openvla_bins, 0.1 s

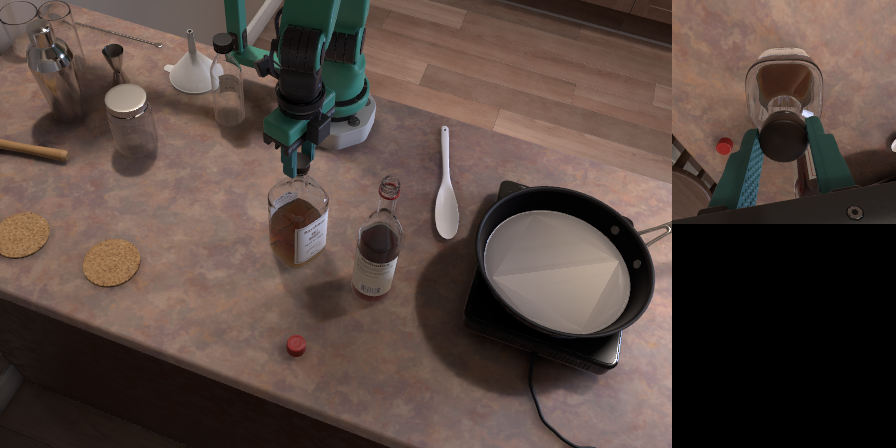R -58 -98 1066, -6 58 81, 59 -63 50, 34. Camera 1969, 6 -58 -81

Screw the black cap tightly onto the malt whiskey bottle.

128 128 128 127 134 137 0
